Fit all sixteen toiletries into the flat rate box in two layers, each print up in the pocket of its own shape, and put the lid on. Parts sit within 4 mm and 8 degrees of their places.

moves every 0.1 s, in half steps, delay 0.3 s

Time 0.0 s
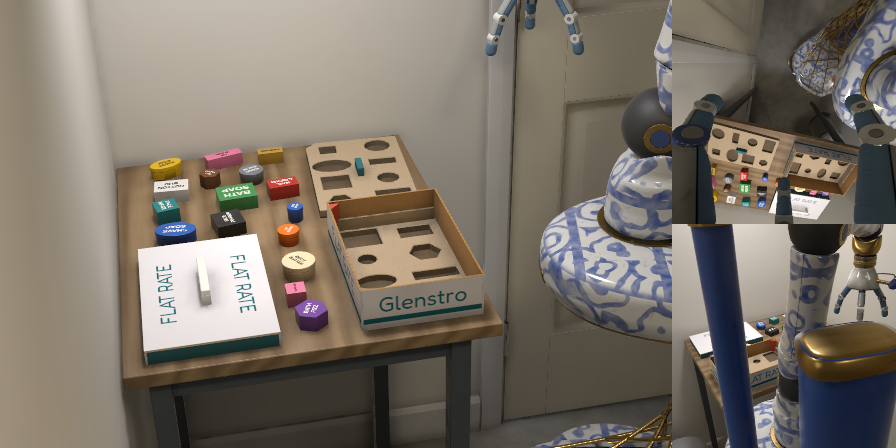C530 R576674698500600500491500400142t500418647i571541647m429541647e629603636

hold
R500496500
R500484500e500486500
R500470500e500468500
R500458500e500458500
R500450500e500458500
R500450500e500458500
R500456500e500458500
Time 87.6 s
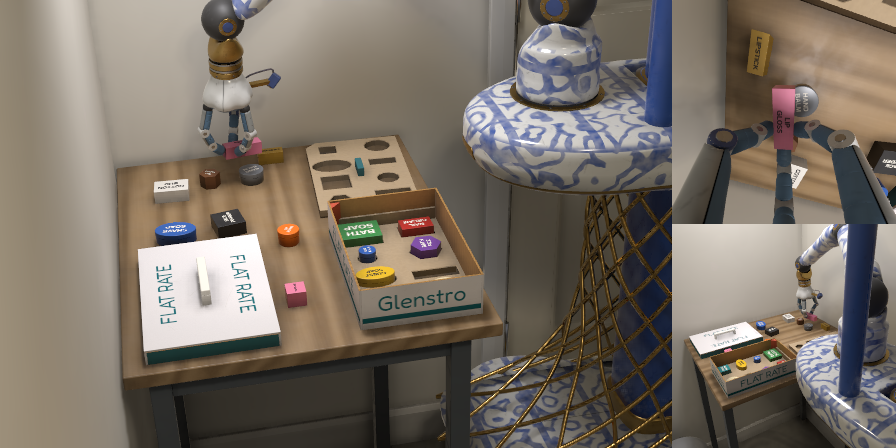C530 R447724710496600509488508401023t500480647i516510647m483510646e515617719

R586484397496508494500
R586486397494510494500
R586488397494510494500
R588488397496508494500
R588490397496508494500e517476455
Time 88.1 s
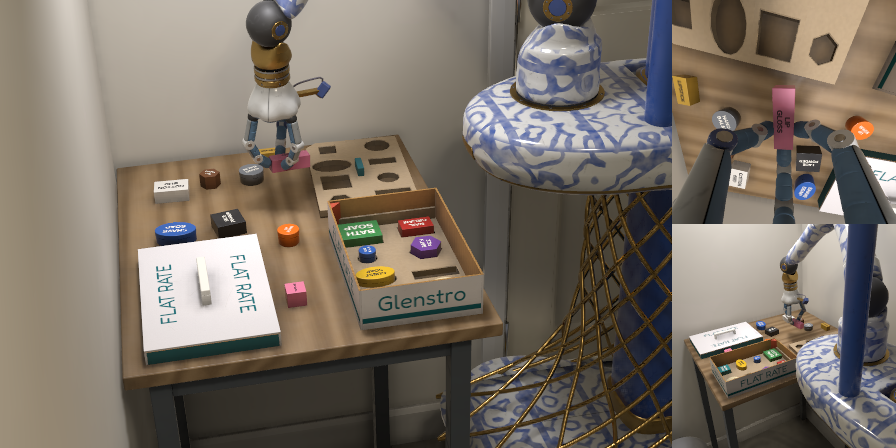C530 R470719683499600506480505402022t500481647i516510647m483510646e523601707

R586492397496510492500
R586492397496510492500i493492496
R586494395496508494500
R588496397496506496500
R586496399496506496500
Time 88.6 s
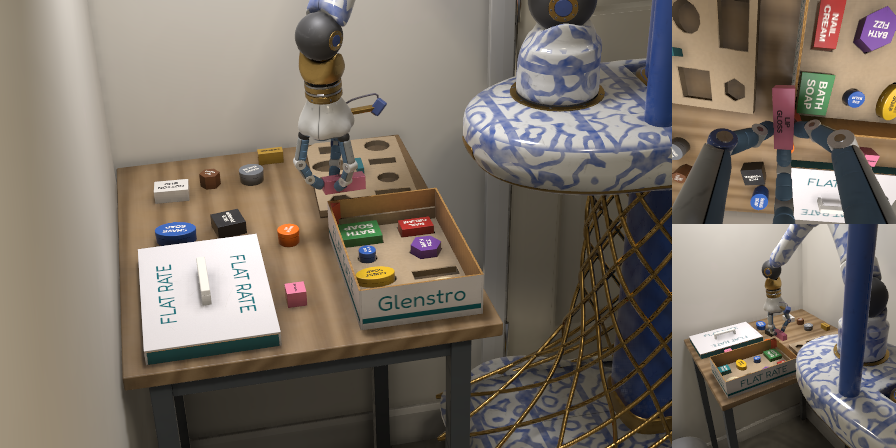C530 R493717655504600502472503404022t500481647i516510647m483510646e528594694

R582498403498506494500
R571500414498504496500
R560502430498504498500
R543502451
R528502468498502498500
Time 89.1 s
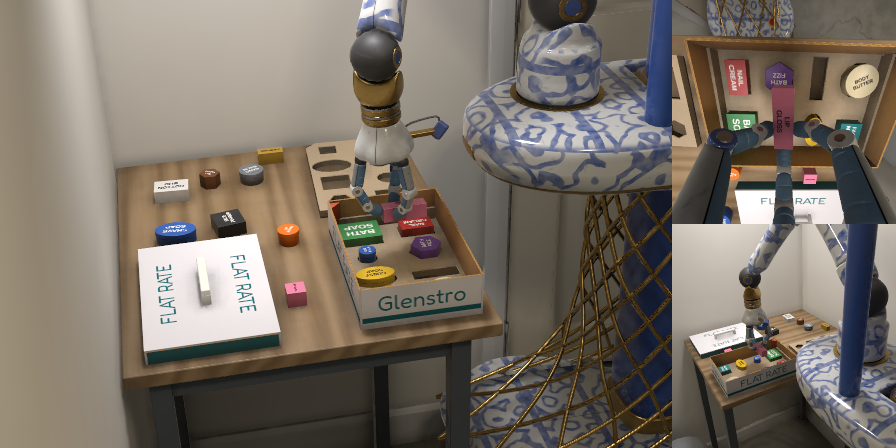C530 R515716629506600500467502406022t500480647i516510647m483510646e533592677

R513502483
hold
hold
hold
R496512504494500492500
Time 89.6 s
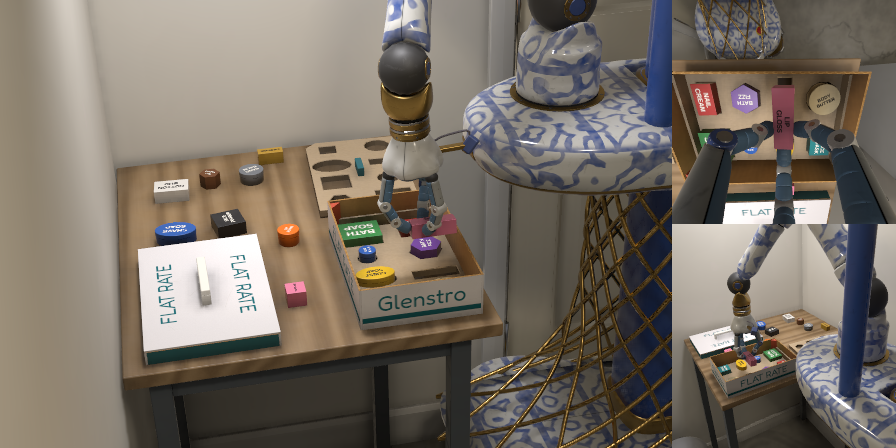C530 R522717621507600499465502406022t500480647i516510647m483510646e534592672

R492528506489500487500
R496546504491502490500i493492496m505497498
R504558498
R510560493
R508552496
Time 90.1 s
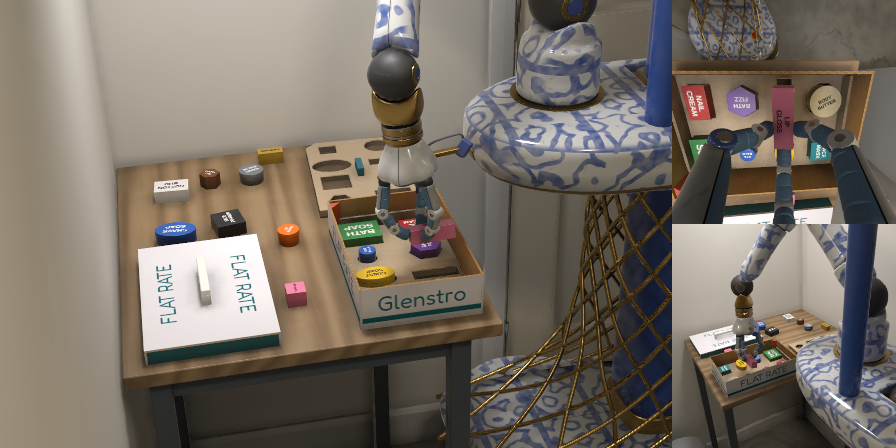C530 R521721622513599494465499406022t500480647i516510647m483510646e530595674

R504532500
R500514500
R496506502
R496504504
R500506502506500504500
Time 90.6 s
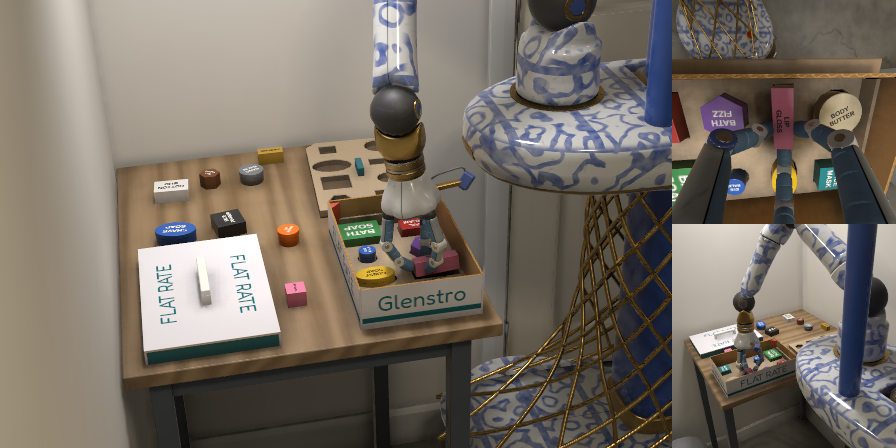C530 R523734621513599494464499407022t500480647i516509647m483510646e524603668

R504508498513500509500
R506508494517500513500e527498450
R506504494517500513500e529498452
R504500496
R502500498504500504500t500508497i493492496m504497499
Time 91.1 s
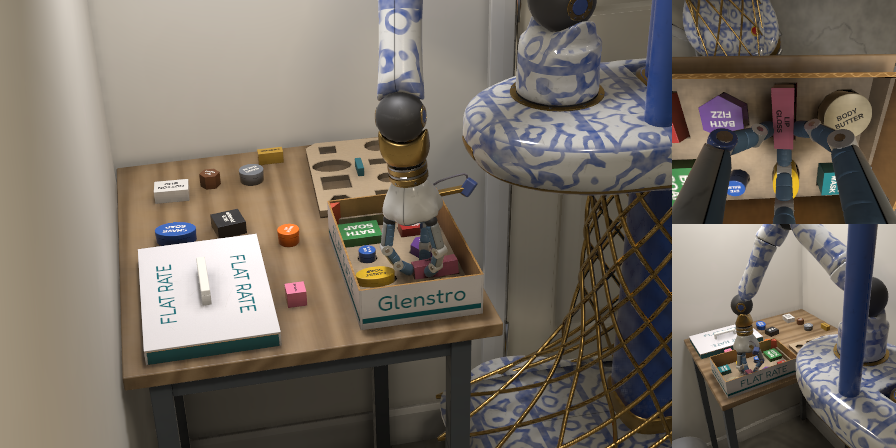C530 R522736621508600501464504407022t500480647i517509647m484510646e527604661

R500500500
hold
Rt500506497i495494497m503498498
Rt500502499i498498499m501499499
Rt500499500i501500500m499500500
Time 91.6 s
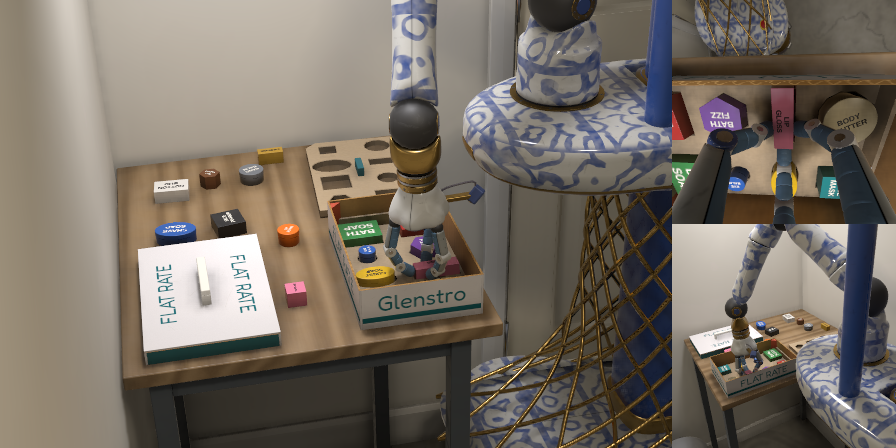C530 R523736620504600506464507407022t500480647i517509647m484510646e530603657

Rt500499500i501501500m499501500
Rt500499500i502501500m498501500
Rt500498500i503501500m498502500
hold
Ri502501500
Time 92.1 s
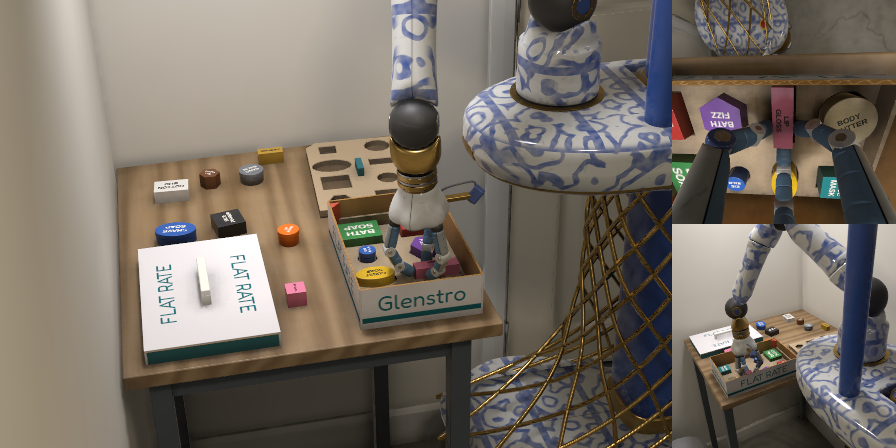C530 R523736620504600506464507407025t500478647i517510647m482510646e530603657

R500496500i502501500m499501500
R498472498m499501500
R498444498i501501500
R498430498
R498434496
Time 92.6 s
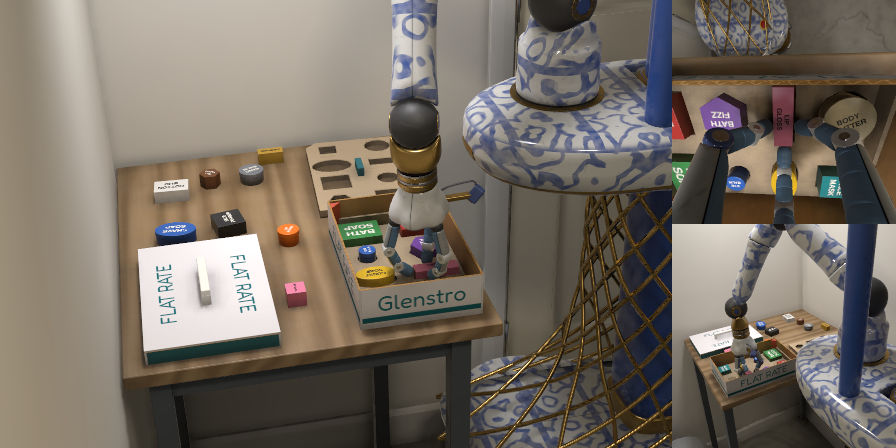C530 R523734620504600506464507407030t500476647i520511646m481512646e531602658

R498460498
R500486500i499500500m500500501
hold
hold
R493488524500508500500t500499499i501501500m499500500
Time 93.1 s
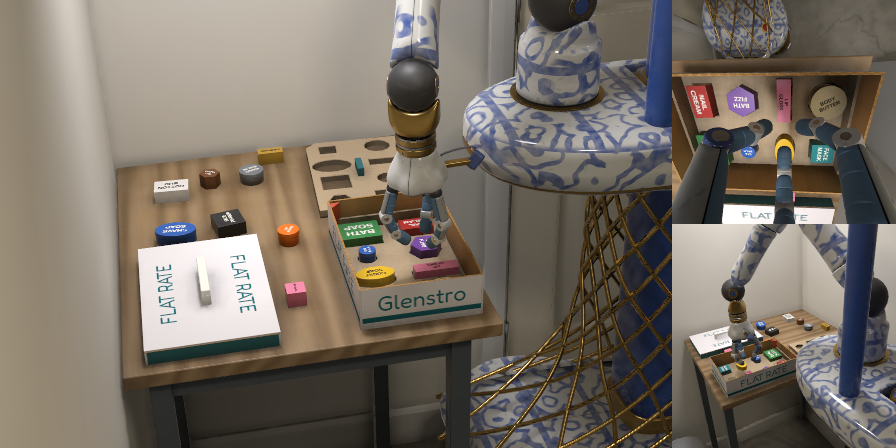C530 R522721620504600506464507407031t500476647i521512647m480512646e535595664

R485478555500518500500
R479480587500532502500t500499500
R474488612500544504500
R471498622500554504500
R469504624500562504500
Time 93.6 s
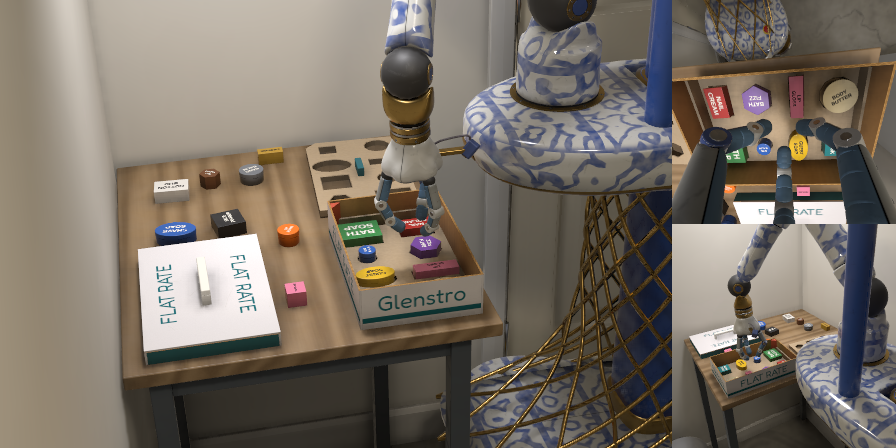C530 R520718627504600505455506411032t500476646i521512647m479512647e536592668

R469508620500566504500
R473512616502566504500
R473514614502566502500
R473516614500566502500
R473518616500566504500
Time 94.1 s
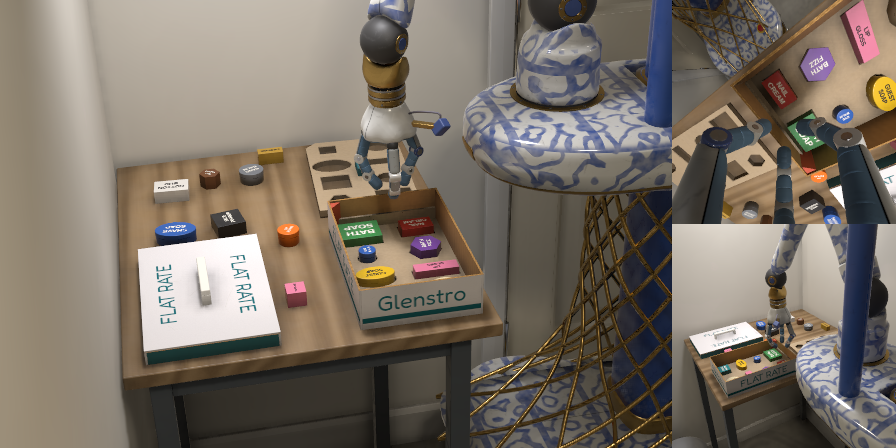C530 R512718660502600502415503447033t500475647i521513647m479512647e541585683

R473520618500566504500
R471520618500562504500
R471522616500556502500
R476520602500544502500
R481518583500530502500
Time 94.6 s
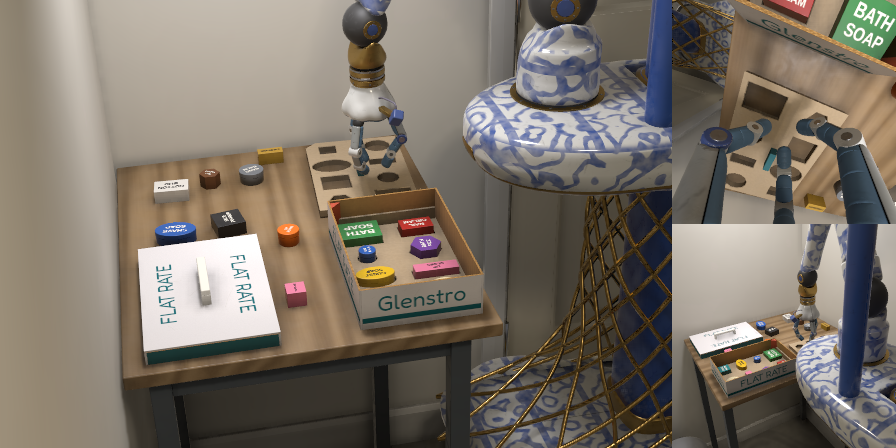C530 R504724694501600500401501513033t500475647i521513647m479512647e536587699

R485512559500518502500
R490508537500512502500
R495504518
hold
hold
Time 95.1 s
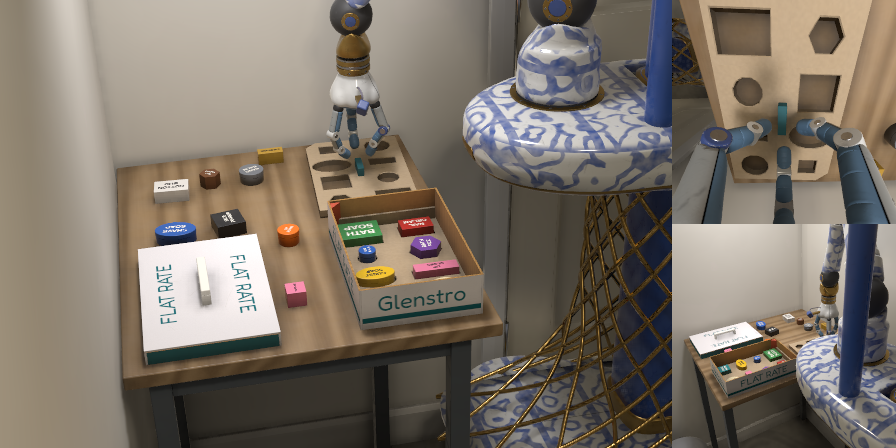C530 R500728714500600499408500538033t500475647i521513647m479512647e533591710

hold
hold
R504520498t500503500i498498500m503498500
R508538498t500506500i496497500m504497500
R506534498500502500500m504497500
R502518500t500506500i496498500m505497500
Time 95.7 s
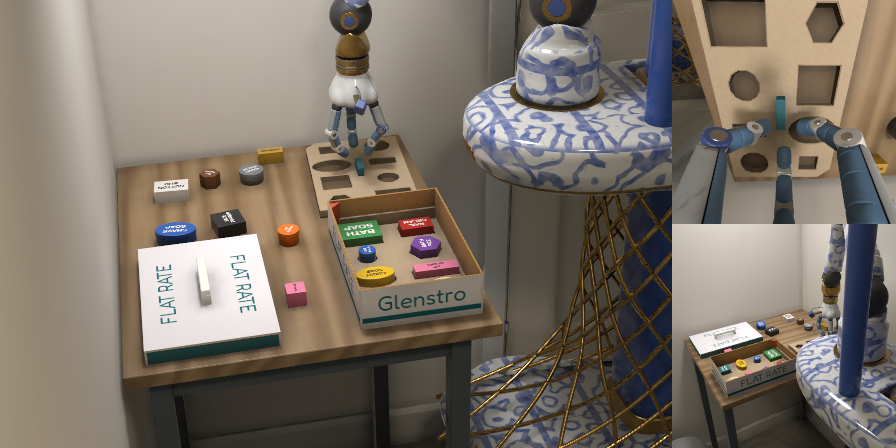C530 R499728715500600500408500539033t500475647i521513647m479512647e533592711

Rt500505500i496498500m505498500
R500502500t500505500i496498500m505498500
Rt500506500i496497500m505497500
Rt500506500i496497500m505497500
Rt500500499i498499500m500499500
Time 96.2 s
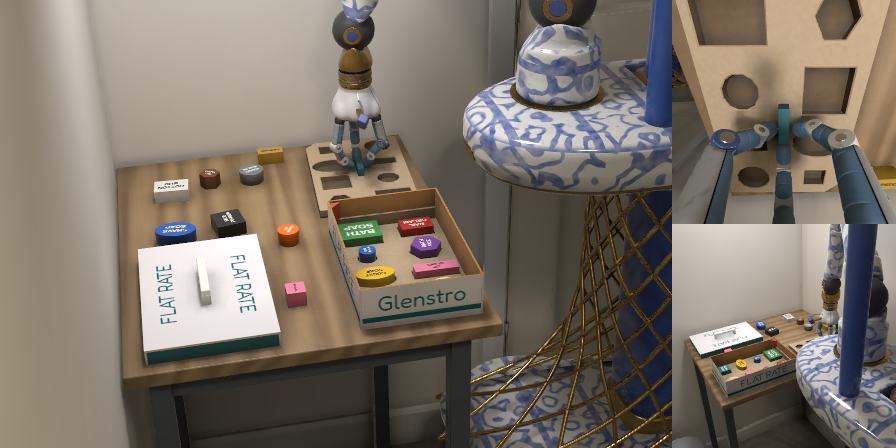C530 R500735715500600500408500540019t500483647i516509647m485508647e528596711

Rt500506496i493496496m508495495
Rt500512493i486492491m515491490
R500494500t500514493i484491490m517490489
R500472500t500511495i488492493m512493493
R500446496
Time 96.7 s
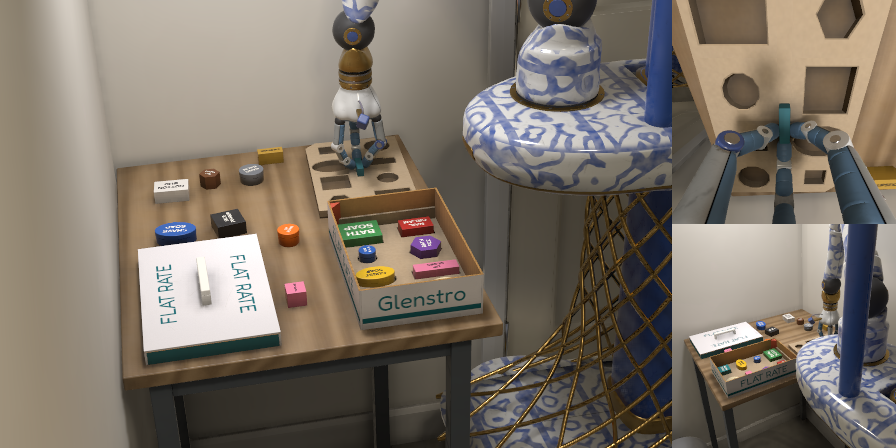C530 R500735715500600500408500540010t500487646i512507646m489506646e528596711

R501426478e551452485
R499418456500498498500t500512494i486491491m513492492e557450473
R496428432500496498500t500513493i484490490m515491491e548458457
R495442412t500515492i483489488m517490489e537470452
R494456402500498500500
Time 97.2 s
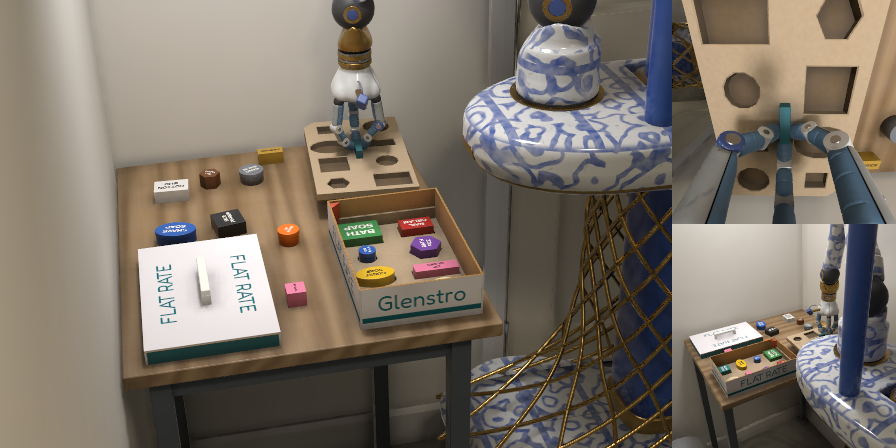C530 R500723712499600500408500540009t500488646i512507646m490506646e536589709

R494466398500498500500
R494474394500496498500i483488489
R494480392
R494490392498498500500
R494496394498498500500
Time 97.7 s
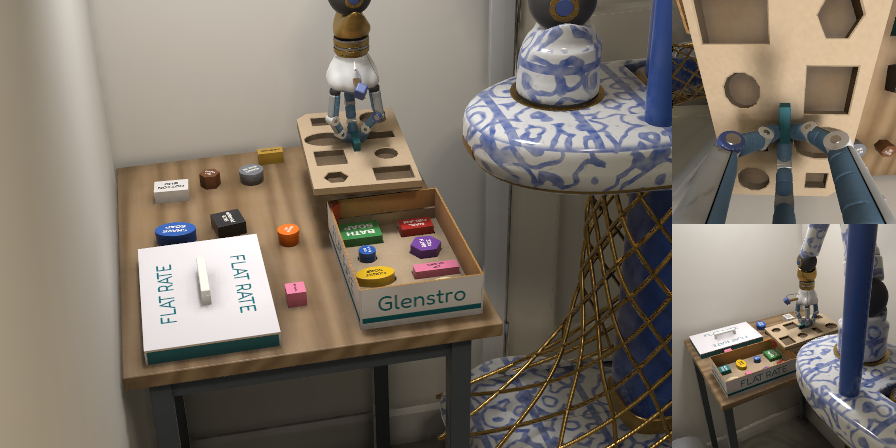C530 R499709684500600501407500537008t500488646i512507646m490506646e546581694

R494504404
R495510418498498500500
R497514442
R500514464
R499508484
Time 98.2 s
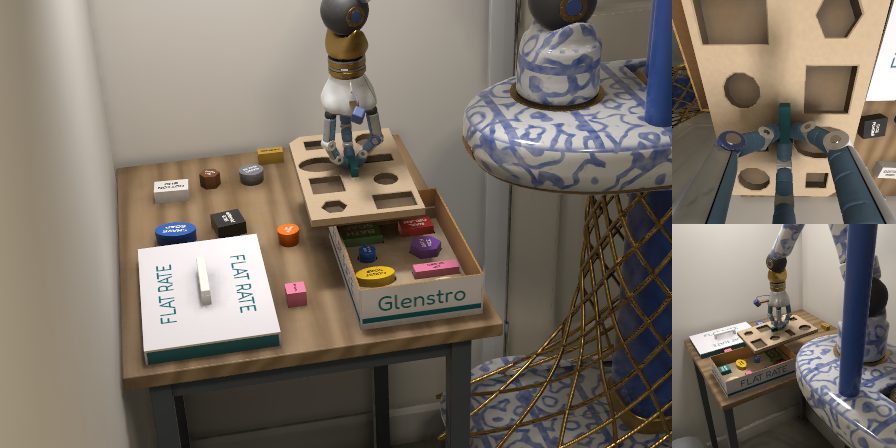C530 R497708659500600501407500536008t500488646i512507646m491506646e544583684

R500502496
R500500500
Ri484487489m515490490
R504500496
R519500479500500502500
R538502458
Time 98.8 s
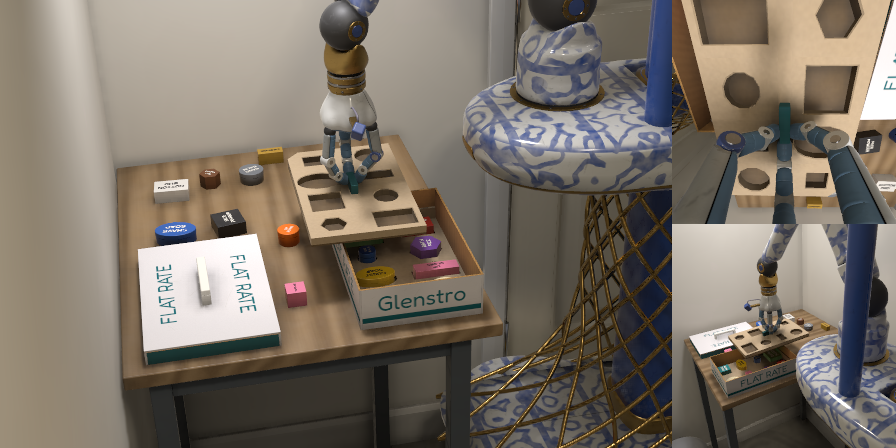C530 R497711652500600500406500535008t500488646i512507646m491506646e541585679

R549504445500500504500
R551504441500500504500
R551504441500500504500
R549506445500500504500
R536516460
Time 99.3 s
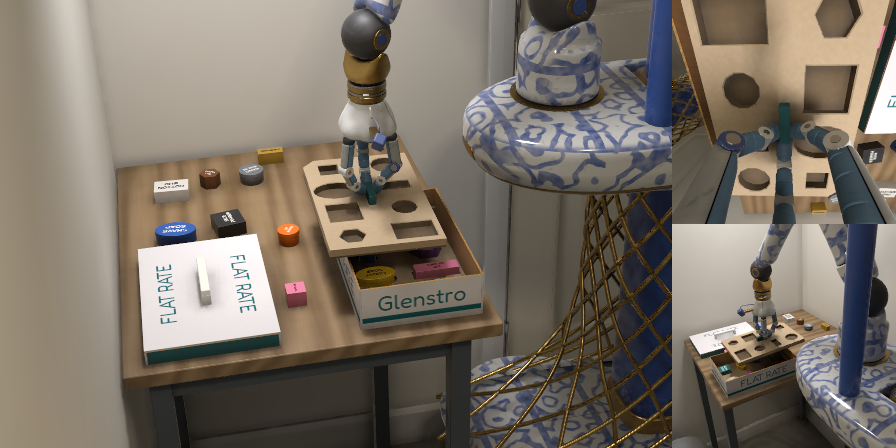C530 R505712643498600500406498535008t500488646i512507646m491506646e544584674

R521526479
R513520489
R514510491
R510508493496500498500
R502512498494500494500
